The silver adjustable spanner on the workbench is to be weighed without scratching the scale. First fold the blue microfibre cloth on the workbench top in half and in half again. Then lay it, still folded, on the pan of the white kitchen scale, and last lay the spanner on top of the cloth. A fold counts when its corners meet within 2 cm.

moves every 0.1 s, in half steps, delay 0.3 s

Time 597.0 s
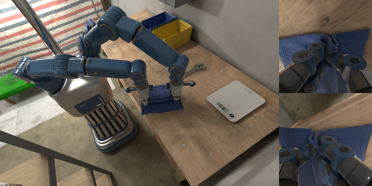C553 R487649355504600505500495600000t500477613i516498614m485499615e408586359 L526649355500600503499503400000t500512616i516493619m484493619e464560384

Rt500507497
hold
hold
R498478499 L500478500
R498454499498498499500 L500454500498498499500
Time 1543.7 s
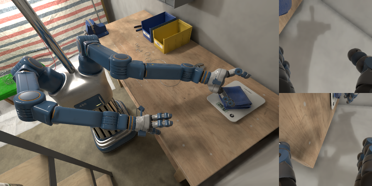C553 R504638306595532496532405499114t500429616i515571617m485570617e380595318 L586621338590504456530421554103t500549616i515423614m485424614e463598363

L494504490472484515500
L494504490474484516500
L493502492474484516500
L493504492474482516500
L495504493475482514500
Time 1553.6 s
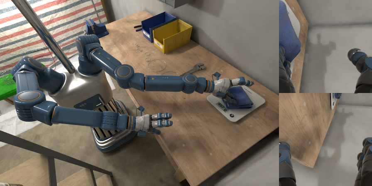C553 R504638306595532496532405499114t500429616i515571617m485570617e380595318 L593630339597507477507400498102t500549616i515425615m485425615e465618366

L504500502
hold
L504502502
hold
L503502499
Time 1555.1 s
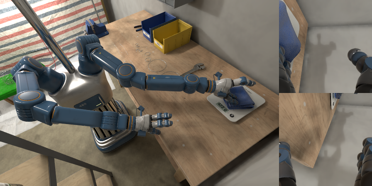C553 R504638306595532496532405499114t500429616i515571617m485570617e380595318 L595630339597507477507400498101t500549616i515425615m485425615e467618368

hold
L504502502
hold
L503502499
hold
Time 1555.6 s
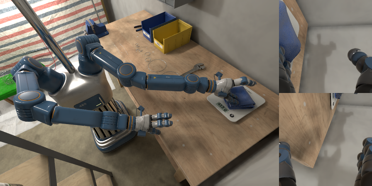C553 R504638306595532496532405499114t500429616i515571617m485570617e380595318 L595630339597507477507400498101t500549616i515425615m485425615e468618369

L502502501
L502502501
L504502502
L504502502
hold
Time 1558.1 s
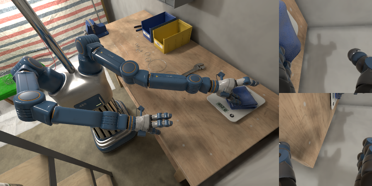C553 R504638306595532496532405499114t500429616i515571617m485570617e380595318 L598630339597507477507400498101t500549616i515425615m485425615e471619373

L486498501498500499500
L472496501
L466498500
L470500502
L483500502
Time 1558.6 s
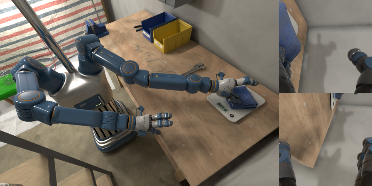C553 R504638306595532496532405499114t500429616i515571617m485570617e380595318 L596630339597507477507400499101t500549616i515425615m485425615e467619369

hold
hold
L500490500
L499478502
L497472501502504501500e495466493
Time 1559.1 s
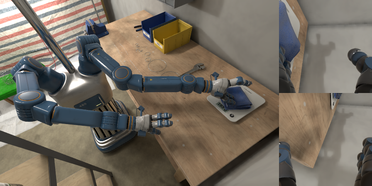C553 R504638306595532496532405499114t500429616i515571617m485570617e380595318 L591630339597507477507400499101t500549616i515425615m485425615e463618364

L492474498502508501500e494464490
L487480495500516500500e491470491
L480486494500524500500e493476492
L478488495500530500500e496480495
L474490493500532500500e501486498
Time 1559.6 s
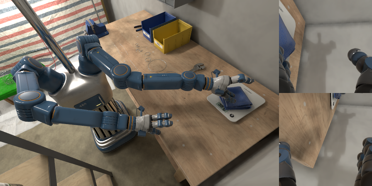C553 R504638306595532496532405499114t500429616i515571617m485570617e380595318 L590625339596507473507400498103t500549616i515424614m485424614e461611362

L473490490500534500500e507488504
L473490490500534500500e510490507
L476492494500534500500e518492514
L479494493500534500500
L487498495500534500500
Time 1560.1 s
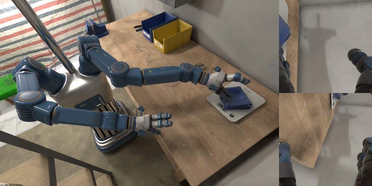C553 R504638306595532496532405499114t500429616i515571617m485570617e380595318 L584622336584507446506400496103t500549616i515423614m485424614e462607362

L491506495500534500500
L496508498500532500500
L500510500500528500500
L500508500498522499500
L500506500498516499500
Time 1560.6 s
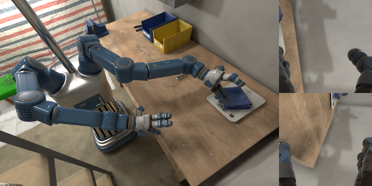C553 R504638306595532496532405499114t500429616i515571617m485570617e380595318 L579622334563507423505400494103t500549616i515423614m485424614e470608370

L500504500500508500500
hold
hold
hold
Li500505502
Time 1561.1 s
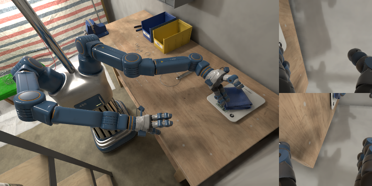C553 R504638306595532496532405499114t500429616i515571617m485570617e380595318 L580624334551507414503400494103t500549616i515423614m485424614e475610376

Li500508504
hold
Li500507503
hold
hold
Li500503501
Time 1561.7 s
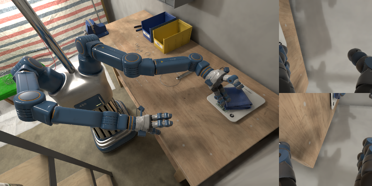C553 R504638306595532496532405499114t500429616i515571617m485570617e380595318 L580624334551507415503400494099t500549616i515430617m485424614e475610376

Li500503500
hold
Li500502500
Li500503500
Li500504500
Li500502500
Li500507501
Li500508501
hold
Li500506500
Li500505500
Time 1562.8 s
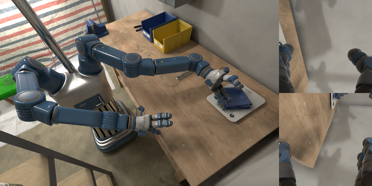C553 R504638306595532496532405499114t500429616i515571617m485570617e380595318 L580624334551507415503400494094t500549616i515441619m485424614e475610376

hold
Li500504499
hold
Li500503499
Li500503499
hold
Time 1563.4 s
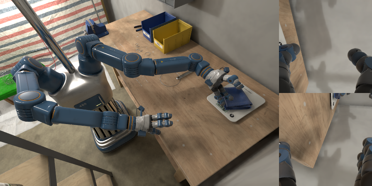C553 R504638306595532496532405499114t500429616i515571617m485570617e380595318 L580624334551507415503400494089t500549616i515451618m485424614e475610376

hold
L500510500
L500520500
L499526502
L497524501
L498522499
L498520499
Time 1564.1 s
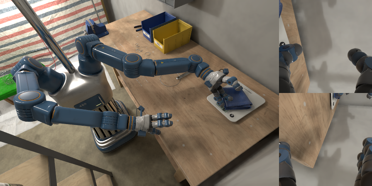C553 R504638306595532496532405499114t500429616i515571617m485570617e380595318 L580628334551507415504400494088t500549616i515453618m485424614e475612377

L499512502
L499504502
hold
hold
L504500500
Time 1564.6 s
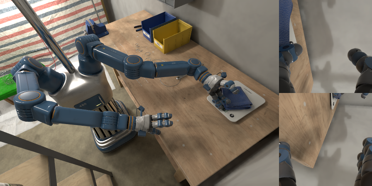C553 R504638306595532496532405499114t500429616i515571617m485570617e380595318 L579632334551507415503400494088t500549616i515453618m485424614e475614377

L509500500
L508498502
L508498502
L507498499500502500500
L509500500
L509500500
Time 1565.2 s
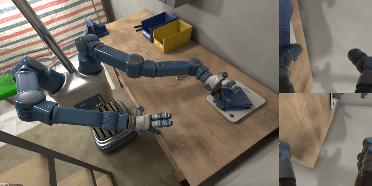C553 R504638306595532496532405499114t500429616i515571617m485570617e380595318 L581632334551507415503400494088t500549616i515453618m485424614e477614380

L508500502
L506498501
L507498499
hold
hold
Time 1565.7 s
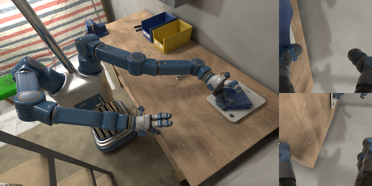C553 R504638306595532496532405499114t500429616i515571617m485570617e380595318 L583632334551507414503400494088t500549616i515453618m485424614e480615385

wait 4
L500498500
hold
hold
L502500501499498502500
L504502502
L504502500
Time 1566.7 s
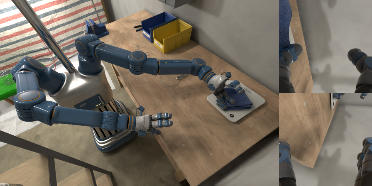C553 R504638306595532496532405499114t500429616i515571617m485570617e380595318 L584632334551507414504400494088t500549616i515453618m485424614e481615386

L505500503
hold
hold
hold
L500496500501500498500
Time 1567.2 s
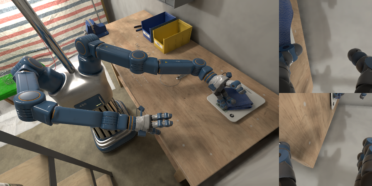C553 R504638306595532496532405499114t500429616i515571617m485570617e380595318 L585633334551507415504400494088t500549616i515453618m485424614e482615388

L501494498
L501492498
L502492501
L502492501
L502492501
hold
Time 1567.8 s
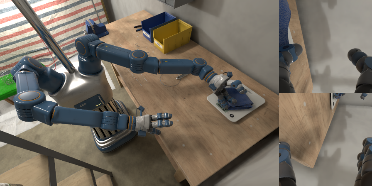C553 R504638306595532496532405499114t500429616i515571617m485570617e380595318 L586631334551507415504400494088t500549616i515453618m485424614e482615388

hold
hold
L495500502
L492500503
L490498502
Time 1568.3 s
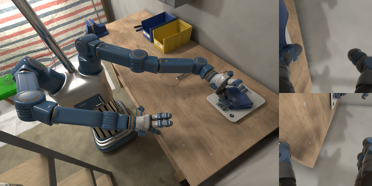C553 R504638306595532496532405499114t500429616i515571617m485570617e380595318 L586631334551507415504400494088t500549616i515453618m485424614e482614389

L490500502
L491500500
L491500500
L491500500
L491502500
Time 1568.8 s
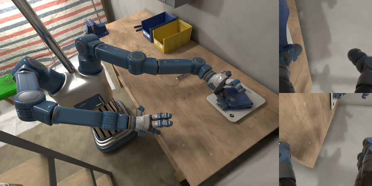C553 R504638306595532496532405499114t500429616i515571617m485570617e380595318 L584631334551507415504400494088t500549616i515453618m485424614e480614384

L488500501
L488498501
L487496500
L488492501
L489486499
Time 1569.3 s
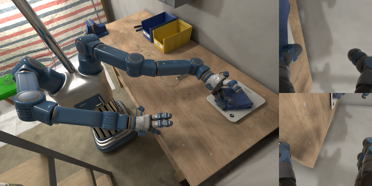C553 R504638306595532496532405499114t500429616i515571617m485570617e380595318 L581631334551507415504400494088t500549616i515453618m485424614e477613379

L491480500
L493474501
L495468502
L497466501e495492493
L497470501e500492496
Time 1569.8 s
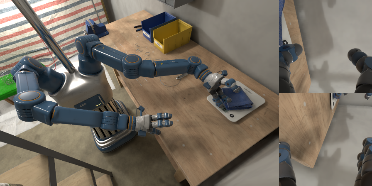C553 R504638306595532496532405499114t500429616i515571617m485570617e380595318 L578627334552507415504400494088t500549616i515453618m485424614e474611375

L500484500
hold
hold
hold
Li500491500
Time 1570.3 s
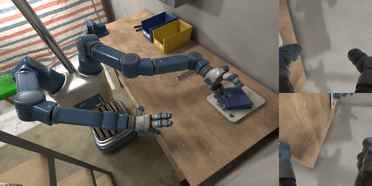C553 R504638306595532496532405499114t500429616i515571617m485570617e380595318 L578621334551507415504400494088t500549616i515453618m485424614e474608374

Li500492500
Li500488499
Li500490499
Li500491499
Li500493499
Li500494500
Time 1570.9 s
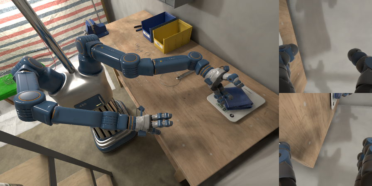C553 R504638306595532496532405499114t500429616i515571617m485570617e380595318 L578621334551507415504400494093t500549616i515443617m485424614e474608374

Li500495500
Li500496500
Li500495499
Li500495499
Li500495499
Li500496499
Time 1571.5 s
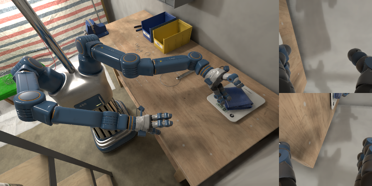C553 R504638306595532496532405499114t500429616i515571617m485570617e380595318 L578621334551507415504400494098t500549616i515433617m485424614e474608374

L499500502495496504500i500496499
L500500500489492508500i500496499
L499500497483488511500i500496498
L501502498478484516500
L503502499477482517500i500498499
